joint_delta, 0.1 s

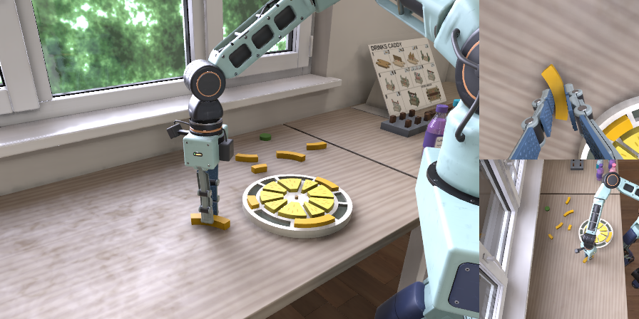R joints -122 -67 -122 109 -74 54 36, 481 -113 35, 0 0 -100, 6 -100 0, 19. Torso joints 351. Base. Camera 192 501 466, 31 -85 -42, -94 -34 0

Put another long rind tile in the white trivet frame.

R506510510504510507496494 B500500500
